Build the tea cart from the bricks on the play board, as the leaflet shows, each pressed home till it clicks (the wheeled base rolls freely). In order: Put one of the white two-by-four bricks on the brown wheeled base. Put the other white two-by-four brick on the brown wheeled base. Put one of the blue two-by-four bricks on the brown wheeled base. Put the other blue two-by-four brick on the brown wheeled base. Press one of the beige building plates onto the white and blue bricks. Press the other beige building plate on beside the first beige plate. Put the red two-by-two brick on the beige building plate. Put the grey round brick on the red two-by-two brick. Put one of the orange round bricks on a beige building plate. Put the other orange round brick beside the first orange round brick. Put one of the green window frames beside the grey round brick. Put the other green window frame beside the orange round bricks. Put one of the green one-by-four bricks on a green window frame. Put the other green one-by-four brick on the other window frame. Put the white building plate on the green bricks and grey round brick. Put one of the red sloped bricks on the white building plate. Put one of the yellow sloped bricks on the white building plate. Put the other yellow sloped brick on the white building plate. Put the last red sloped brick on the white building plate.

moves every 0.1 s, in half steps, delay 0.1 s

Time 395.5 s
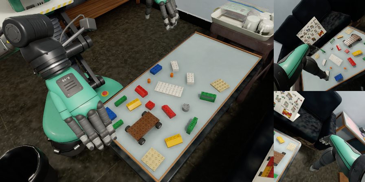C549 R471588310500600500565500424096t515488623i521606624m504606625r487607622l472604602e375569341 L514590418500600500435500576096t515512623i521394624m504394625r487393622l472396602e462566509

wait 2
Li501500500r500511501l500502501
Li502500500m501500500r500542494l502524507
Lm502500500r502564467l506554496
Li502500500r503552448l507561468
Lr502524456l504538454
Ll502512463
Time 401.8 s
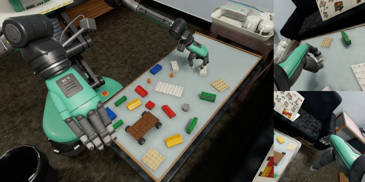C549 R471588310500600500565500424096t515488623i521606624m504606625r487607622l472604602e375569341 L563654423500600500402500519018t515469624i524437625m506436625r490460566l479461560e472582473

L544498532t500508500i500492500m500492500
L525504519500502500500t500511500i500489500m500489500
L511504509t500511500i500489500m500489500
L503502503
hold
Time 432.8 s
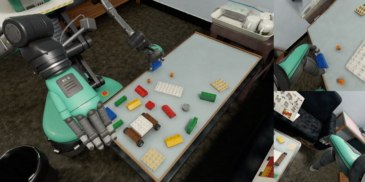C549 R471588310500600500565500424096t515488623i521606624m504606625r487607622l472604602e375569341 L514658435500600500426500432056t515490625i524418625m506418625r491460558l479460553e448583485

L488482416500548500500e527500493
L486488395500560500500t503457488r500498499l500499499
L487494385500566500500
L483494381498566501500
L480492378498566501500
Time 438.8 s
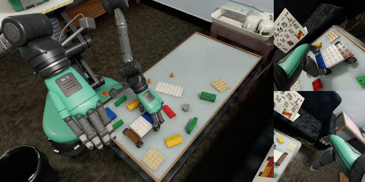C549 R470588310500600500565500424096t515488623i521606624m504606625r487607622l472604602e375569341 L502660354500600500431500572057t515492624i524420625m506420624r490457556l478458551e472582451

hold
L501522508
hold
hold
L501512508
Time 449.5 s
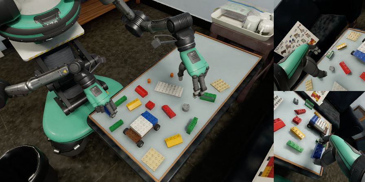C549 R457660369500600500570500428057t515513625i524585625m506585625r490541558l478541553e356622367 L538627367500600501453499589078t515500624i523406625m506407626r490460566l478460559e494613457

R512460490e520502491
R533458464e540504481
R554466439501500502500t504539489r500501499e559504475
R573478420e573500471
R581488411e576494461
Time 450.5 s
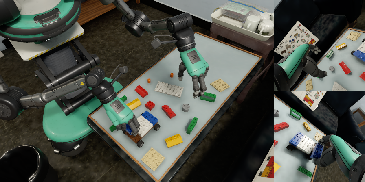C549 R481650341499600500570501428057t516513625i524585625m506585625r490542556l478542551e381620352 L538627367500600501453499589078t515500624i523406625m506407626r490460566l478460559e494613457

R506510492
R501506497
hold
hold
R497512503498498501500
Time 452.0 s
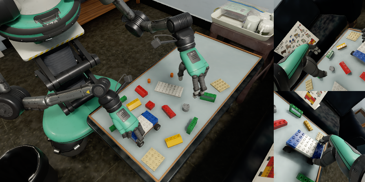C549 R484659339499600499571500429057t516512625i524585625m506585625r490542556l478542551e382620353 L538627367500600500453500589078t515500624i523406625m506407626r490460566l478460559e494613457

R503502495
R499504498
R498504501
R496504501
hold
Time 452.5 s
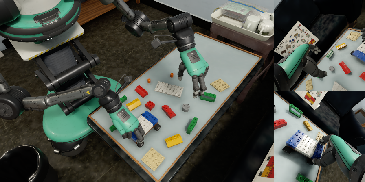C549 R484659339499600499571500430057t516512624i524584625m506584625r490542556l478542551e382620353 L538627367500600500453499589078t515500624i523406625m506407626r490460566l478460559e494613457

hold
hold
R498510501
R498514501
R496518501501500502500
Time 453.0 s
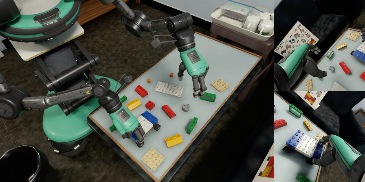C549 R484659339499600499571500430057t516512624i524584625m506584625r490542556l478542551e382620353 L538627367500600500453499589078t515500624i523406625m506407626r490460566l478460559e494613457

R496522501
R496524501
R494526500
R494526500
hold
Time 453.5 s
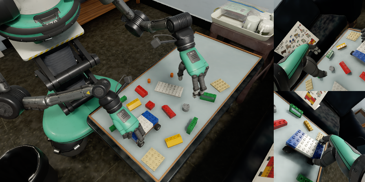C549 R484660339500600499571499430057t516512624i524584625m506584624r490542556l478542551e382620353 L538627367500600500453500589078t515500624i523406625m506407626r490460566l478460559e494613457

hold
hold
R494514502
R494508502t502531494i498485499m499485498
R494506502t500510499i499495500m500495500
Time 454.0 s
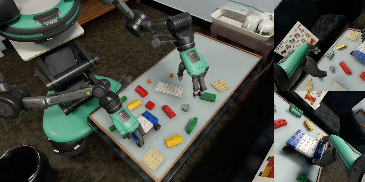C549 R484660339500600499571500430057t516512624i524584625m506584624r490542556l478542551e382620353 L538627367500600500453500589078t515500624i523406625m506407626r490460566l478460559e494613457

R496506501t500499500i501500500m501500500
Rt500498500i501501500m500501500
Rt500498500i500501500m500501500
Rt500498500i500501500m500501500
Rt500494500i499505500m500505500r500499502l500499501
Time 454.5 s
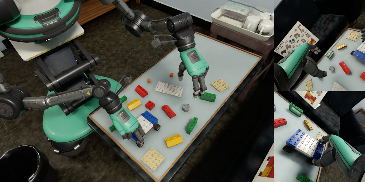C549 R484660339499600499571500430063t516509624i525587625m506587625r490542556l478542551e382620353 L538627367500600500453499589078t515500624i523406625m506407626r490460566l478460559e494613457

Rt500489500i499511500m500512500r500497503
Rt500491500i499509500m500510500r500499506l501498505
Rt499496500i500503500m500504500r500499504l501499504
Ri500497500m500498500r500500503l501499506
Rm500496500r500500502l500499504
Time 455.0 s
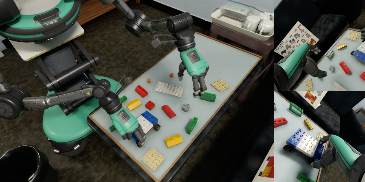C549 R484660339499600499571501430083t516499624i524597625m507597625r490540561l479540555e381620353 L538627367500600500453500589078t515500624i523406625m506407626r490460566l478460559e494613457

R500498500r500500502l500499504
Rr500500502l500500502
R502496499r500500502
R502494499r500500502
R500492500
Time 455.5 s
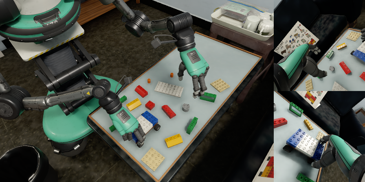C549 R484660339499600499571501430079t515500624i524594625m507594625r490540564l478539559e382620353 L538627367500600500453499589078t515500624i523406625m506407626r490460566l478460559e494613457

hold
hold
hold
Lm500501500
Lt500503501i498497501m499513497
Lt500507500i495492500m499536482
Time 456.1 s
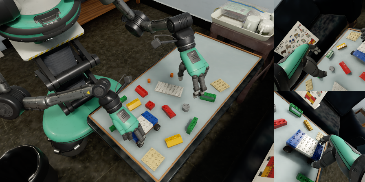C549 R484659339499600499571501430079t515500624i524594625m507594625r490540565l479539560e382620353 L538627367500600500453499589078t515500624i523406625m506407625r490460566l478460559e494613457

Lt500510499i493490499m499543463
Lt501509498i494492498m501534458
Li498496499m501515471
Li498499499m501504488
Li499500500m500501493
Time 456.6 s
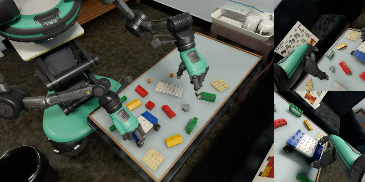C549 R484659339499600499571501430079t515500624i524594625m507594625r490540565l479539560e382620353 L538627367500600500453499589071t515511623i516394624m506456580r490460566l478460559e494613457

Lm500500495
hold
hold
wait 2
R501482497500498500500 L516510512t500493502i500504502
R504462492500496500500t500503500i500497500m500497500 L533520525t500490502i500507502
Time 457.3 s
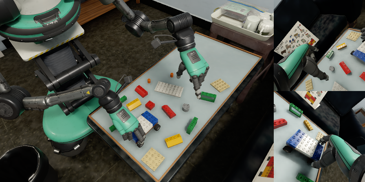C549 R484659339499600499571501430079t515500624i524594625m507594625r490540565l479539560e382620353 L538627367500600501453499589072t515512623i515395624m506456574r490460566l478460559e494613457

R510444478500490500500t500505500i500495500m500495500e511486469 L552532538t500490501i500509501
R518434463500482500500t500507500i500492500m500492500 L565542546t500491500i500509500
R525428452502474499500t500510500i500495500m500495500 L581546556t500492498i500511495
R529426451502472499500t500506500i500493500m500493500 L590548564t500495499i500511491
R529426451499472498500t500509500i500490500m500490500 L593550567t500494494i500506493
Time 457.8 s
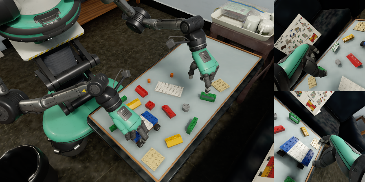C549 R488645332499600500580501440064t515507624i524586625m507586625r490540566l479539560e385616345 L553637378499600501454499589050t516498624i515409625m506456574r490460566l478460559e495611463

R527432454499474498500t500503500i500498500m500498500 L593552567t500496493i500504492
R519448460502480499500t501516498i500493499m500494499r500501499l500500498 L590548566i500503494
R512462473502486499500t500502500i500496500m500497500r500500501l501500500 L583544564t500495492i500503495
R506480486t500505500i500490500m500490500 L573544557t500495498i500503500
Rt500501501i500496501m500494501l500500501 L561542548t500490497i501508499m500500497r500500498l501500498
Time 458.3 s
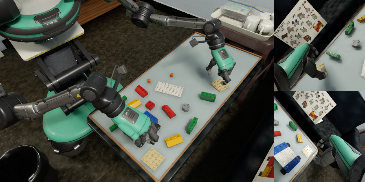C549 R494629321499600500591501458042t515521624i524577625m507578625r490540565l479539559e392608336 L578650395499600500454499589038t516491616i515419612m506456574r490460566l478460559e501607465

Rt500503500i500496500 L541536531t499499499i500501499m500501500r500500501l500501500
Rt500503500i500497500m500497500 L524526517t499496499i500504498m500500499r500500499l500500499
Rt500503499 L511514507t500493499i500506498m500500497r500500497l500500498
Rt501517496i499491498m499491497r500500498l500500498 Lt500502498i499496500m500500501r500500501l500500501
Rt500501500i500499500m500499500r499500500l501500500 Lm500500502r500500502
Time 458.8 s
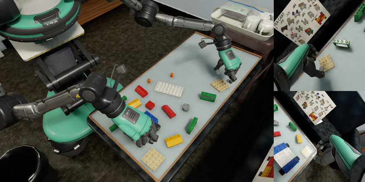C549 R494628320500600500591500458033t515523624i524570625m507570625r491540566l479539560e392608335 L588659403499600500454499589027t515482613i516425611m506456572r490460564l478461558e505604462

Rt500504500i500497500m500497500r500500499 Lt500507498r500500502
Rt499493502i501504501m500503502r500500501l500500501 L498502501t500503499i500498500
L498522501
L498542501
Rm500501500 L500548500
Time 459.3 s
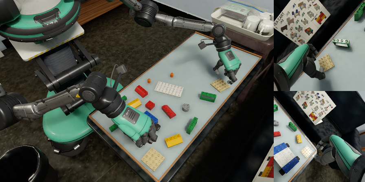C549 R494628320500600500591500458027t515526624i524568625m506568625r490540566l479539559e392608335 L588661403500600501453499589034t515487610i515419611m506456574r490460566l478461560e505604462

L501540502499500498500
L501530502
L501520502
L501510502
Lt501497497
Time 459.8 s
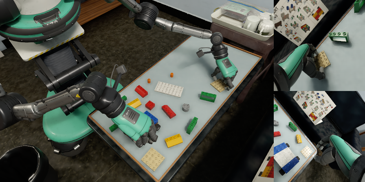C549 R494628320500600500591500458029t515525624i524569625m506569625r490540566l478539560e392608335 L588670403500600500453500589034t515487610i515419611m506456574r490460566l478461560e504605458

L499508503t500496500i500504500
Lt500496500i501506499m500500498r500499499l501500499
Lt500496500i501507498m500500497r500499498l501500498
L498504501t500495499r500500497
L499502503t500494499i501508497m500500497r500500497l500500498
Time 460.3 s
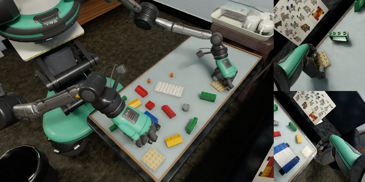C549 R494628320500600500591500458029t515525624i524569625m506569625r490540566l478539560e392608335 L588671404501600500453500588032t516485609i515419611m506456573r490459565l479461559e504605458

Ll500499498
L501496502t500493499i501510497m500500498r500499498
L500490500
L500482500t501491499i502511497m500500499l500500499
L499476503
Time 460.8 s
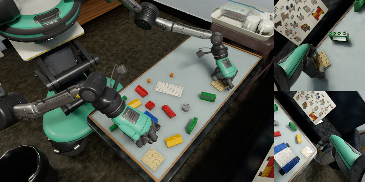C549 R494628320500600500591500458029t515525624i524569625m506569625r490540566l478539560e392608335 L588670404500600500454500589032t516485609i515419610m506456569r490459562l479460556e504605459

L499470503t501489498i502512497m500500499r499500499l500500499
L499470503
L500478500t500487498i502513497m500500498r500500498l500499499
Lt500488497i502512496
Lt501490496i502509496r500499499l501500499
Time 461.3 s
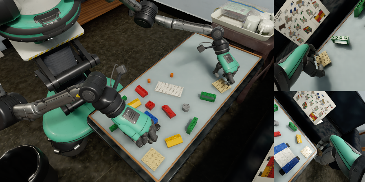C549 R494628320500600500591500458029t515525624i524569625m506569625r490540566l478539560e392608335 L588663404501600500454500589019t517477607i517430608m506456568r490459560l478460555e504605461

Lt500505500i499495501m500500506r500502504l501503504
Lm500500507
hold
Lt500503500m500500503r500500502l500500501
Lm500500501l500499501
